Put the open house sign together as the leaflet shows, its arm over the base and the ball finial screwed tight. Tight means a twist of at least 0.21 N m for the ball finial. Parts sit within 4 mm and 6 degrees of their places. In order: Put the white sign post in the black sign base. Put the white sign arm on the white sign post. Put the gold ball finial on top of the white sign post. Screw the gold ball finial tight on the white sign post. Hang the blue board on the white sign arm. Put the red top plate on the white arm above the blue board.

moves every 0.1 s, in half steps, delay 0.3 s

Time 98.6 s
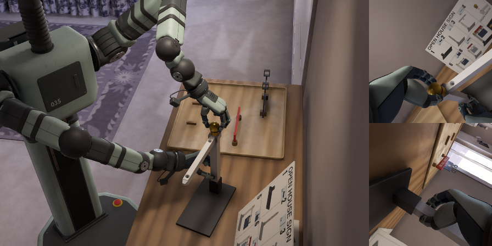C540 R516768508581542460545500590019t512523604i520554606m504554606r491536547e419700478 L517715506499600501407499537028t513481605i521442606m505440606r492467555e490637574

L496498498498612499500t500483495i499510497m500510496
L496498498498610499500r500500498
L496498498497610501500r500500498
L498496499497610501500
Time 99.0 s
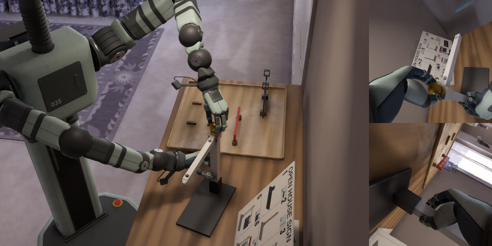C540 R516768508581542459545500589019t512523605i520554606m504554606r491536547e419700478 L517716506499600501449499586025t514479604i520442605m505442606r492467553e496649594

L498498499498610499500i498508498m499509497r500500498
L496498500498610499500
L494498499498608499500
L496498500497604501500t499487497i499507499m500507498r500499499
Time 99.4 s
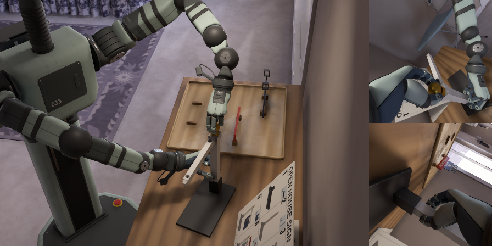C540 R516768508581542459545500589019t512523604i520554606m504554606r491536547e419700478 L517716506499600500537500593025t514480604i521443605m506442605r492467551e497650589

L495498502499586502500t500496499i500502499m500502499r500499500
L494498499500560500500t500501500i501500500m501500500r500500501
L493498501500512500500i500499500m500499500
L495498502500466500500t499500500i500499500
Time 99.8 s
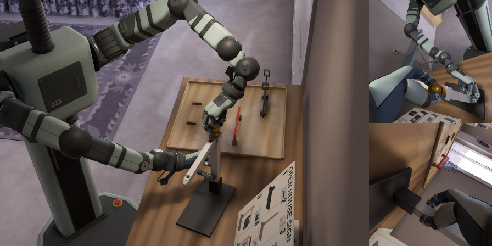C540 R516768508581542460545500589019t512523604i520554606m504554606r491536547e419700478 L517716506499600499592501538025t514480604i520442605m505442605r492466549e495646565

L496498503500426500500t499500500i500499500m500498500
L497498501502402501500t500502500i500497500m500496500e527516608
L495498502502392501500t500504500i500494500m500495500r500500501
L496498500503390499500t500505500r500500503
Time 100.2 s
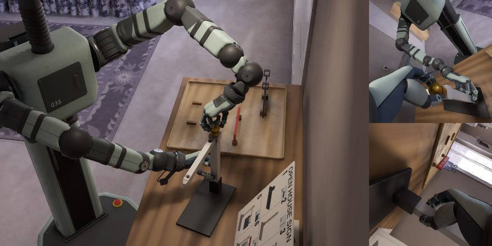C540 R516768508581542460545499590019t512523604i520554606m504554606r491536547e419700478 L517715506499600499597501526029t514482604i520441605m505441605r492466550e494646561

L496496498501392498500t499502500r500500504e506534596
L496496498500392500500r500500504
L498498499500390500500
L496498498501392498500
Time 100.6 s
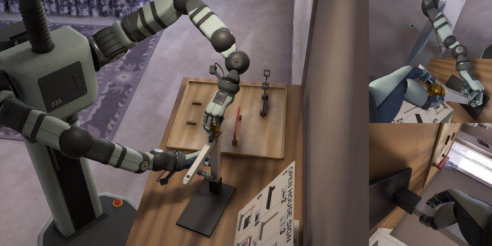C540 R516768508581542459545500589019t512523605i520554606m504554606r491536547e419700478 L517716506499600500551500586037t513485605i520436605m505436606r492467551e498650585

L496498498501390498500
L496498498500390500500
L498498499500390500500
L498498499500394500500t500498500i499502500m500502500r500500501e475446389
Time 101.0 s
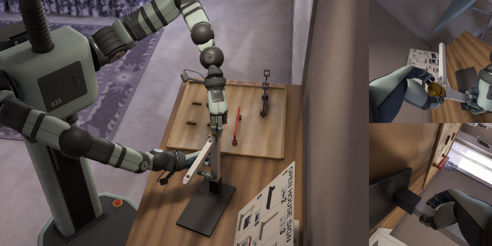C540 R516768508581542459545500589019t512523605i520554606m504554606r491536547e419700478 L517716506499600500474500597038t513486605i520435605m505436606r492467555e497652596

L497498496500414500500t500495500i499505500m500505500
L497498496500436500500t500495500m500506500
L497500501500464500500t500495500i500505500m500506500
Lt500496500i500505500m500506500
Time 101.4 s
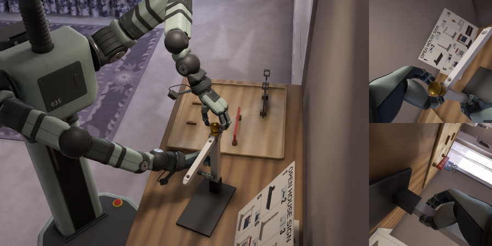C540 R516768508581542460545500589019t512523605i520554606m504554606r491536547e419700478 L517716506499600500412499548038t513486605i520435605m505436606r492467555e492641579

Lt500501500i500505500m500500499
L496498500t500499500i500501500m500502499
Lt500492498i500502499m500504498r500500499
Lt501485497i500504499m500507498r500500497
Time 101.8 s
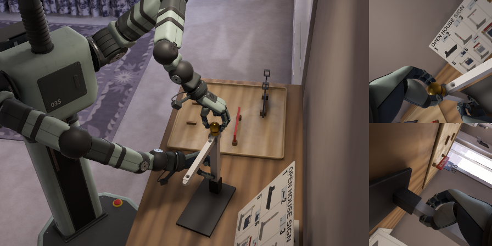C540 R516768508581542460545499590019t512523605i520554606m504554606r491536547e419700478 L517716506499600500402499520029t513482605i520440605m505441606r492467556e489637569

L497498501501512498500
L497498501500534500500i499506499m500507498
L497498501500562500500m500508498r500500498
L497498501500588500500r500500498
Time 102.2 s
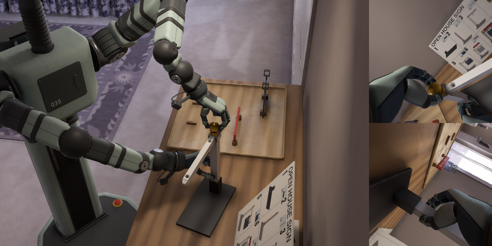C540 R516768508581542460545500589019t512523605i520554606m504554606r491536547e419700478 L517716506499600500402499520027t513481604i520442605m505442605r492466555e489637569

L497498501500602500500t500487497r500500498
L497498501498608499500t500485496i499507498m500508497r500500498
L496498498497610501500t500483496i499508498m500509497r500500498
L496498498497610501500r500500498
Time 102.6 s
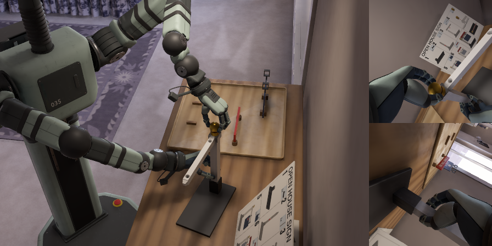C540 R516768508581542460545500589019t512523605i520554606m504554606r491536547e419700478 L517716506499600501414499551026t514480605i520442605m505442606r492466552e493642583

L496498498498610499500t499483495r500499498
L498500499498610499500
L498500499498610499500
L497500501497610501500
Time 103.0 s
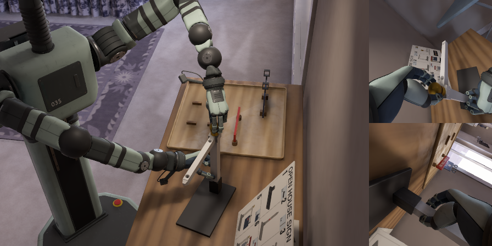C540 R516768508581542459545500589019t512523605i520554606m504554606r491536547e419700478 L517716506499600500487500599025t514480605i520442605m505442606r492466550e496652595

L496500500497608501500r500499499
L496500500498608499500
L494500499500598500500t500492498i500504499m500505498
L493498501500576500500t501500500i500500501m500501500r500501501
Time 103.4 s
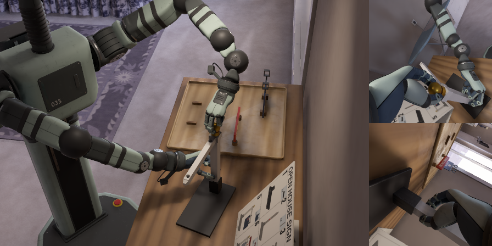C540 R516768508581542460545500589019t512523605i520554606m504554606r491536547e419700478 L517716506499600499563501577025t513480604i520442605m505442606r492465548e497649580

L495498502500536500500t500501500i500499500m500499500r500501501
L495500502501488498500
L496500500501444498500t499500500i500499499m500498500
L496498500502412501500t499500500i500498500
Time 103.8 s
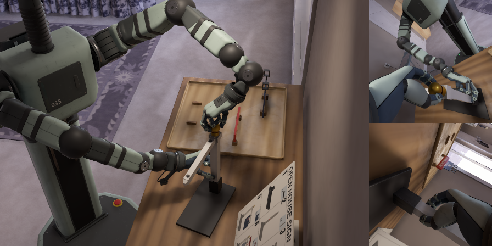C540 R516768508581542460545499589019t512523605i520554606m504554606r491536547e419700478 L517715506498600499598502518026t514481604i520442606m505442606r492465547e493646558

L496498500502396501500t500504500i500494500m500495500e527522617
L496498500502390501500t500505500m500495500r500501503
L496496500501390498500t500505500r500501505
L496496498501392498500t499502500i500499500
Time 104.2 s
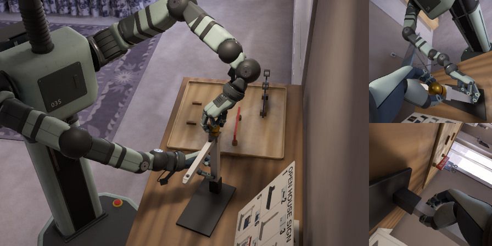C540 R516768508581542460545500589019t512523605i520554606m504554606r491536547e419700478 L517716506499600499591501541030t513482605i520441605m505440606r492466548e496646569

L496498498500392500500t499500500m500500499r500500504
L497500496500392500500
L499498497503390499500t500499500r500500502
L498496499503390499500e490464460
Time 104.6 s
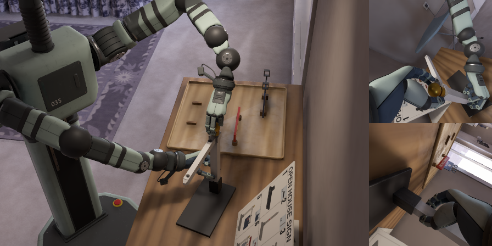C540 R516768508581542459545500589019t512523605i520554606m504554606r491536547e419700478 L517716506499600500523500597040t513487605i520435605m505435606r492467552e498652592

L496496498501390498500
Ri499489497m501492497 L496498498501392498500
L496498498501402498500t500496500i500504500m500503500
L496498498500424500500t500495500i500505500m500504500
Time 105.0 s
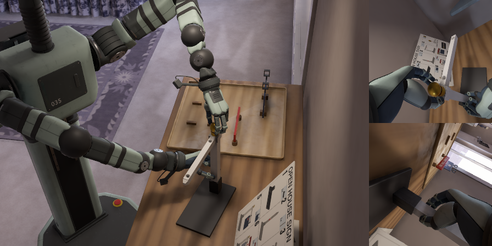C540 R516768508581542460545500589019t512523605i520554606m504554606r491536547e419700478 L517716506499600501445499584039t512486605i520435605m505436605r492467555e496648592

L497500501500450500500t500495500i500506500m500504500
Lt500495500i500506500m500504500
L497498501500506500500t500495500i500506500m500504500e495494502
L497498501500534500500t500501500i500501500m500505500e504498535
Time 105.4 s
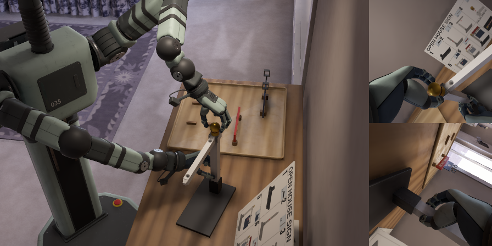C540 R516768508582542460545499590019t512523605i520554606m505555606r491536547e419700478 L517716506499600500404499529033t513484605i520438606m505438605r492467555e490638571

L496498500500562500500t500496499i499503499m500501500
L497498501500588500500t500489497i499505498m500503498r500499498
L497498501497604501500t501481495i499508498m500505498r500500497
L497496501497610501500t500482495i499508498m500507497
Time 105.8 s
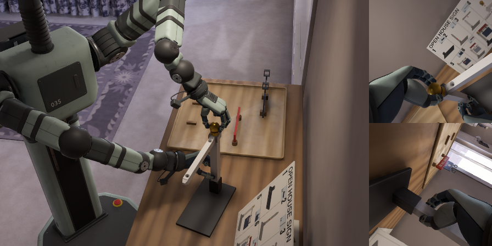C540 R516768508582542460545499589019t512523605i520554606m505555606r491536547e419700478 L517716506499600500405499531027t513482605i520442606m505441605r492467555e489636572

L496496498496610498500i499508498m500509497r500500498
L497496496496610498500i499509498r500500498e517540521
L496496498498610499500r500500498
L498496499497610501500t499485496r500500498
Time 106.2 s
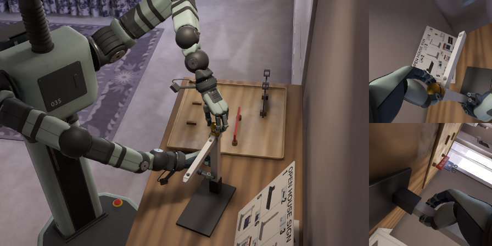C540 R516768508581541459545500589019t512523605i520554606m505554606r491536547e419700478 L517716506498600501440499580024t514479604i520443605m505441605r492466553e494646592

L496496498497610501500
L496496498498610499500r500500498
L496496498498610499500
L497496496500610500500
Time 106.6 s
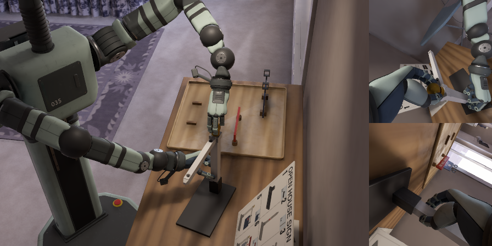C540 R516768508581542459545499589019t512523605i520554606m505554606r491536547e419700478 L517716506499600500527500596024t514479604i521444605m505441605r492466550e497650591

L495496496500598500500t499492498i499504499m500504499
L494496495500578500500t499500500i499500500m500500501r500500501
L493496497500538500500t499500500i500499500m500499500
L495496497500488500500t499500500m500498500
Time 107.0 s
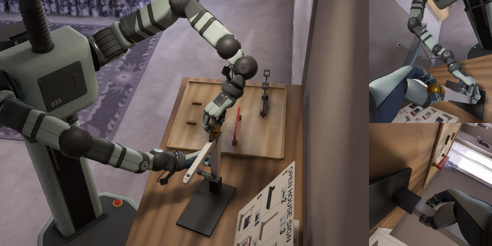C540 R516768508581542459545499589019t512523605i520554606m505554606r491536547e419700478 L517716507499600499588501547024t514479604i521445605m505441605r492466549e495646568

L496498500502442501500i500499500
L496498500502410501500t499500500i500499500m500498500
L495498502502392501500t499503500i500495500m500495500
L495496502502388501500t499505500i500492500r500500503e515526618
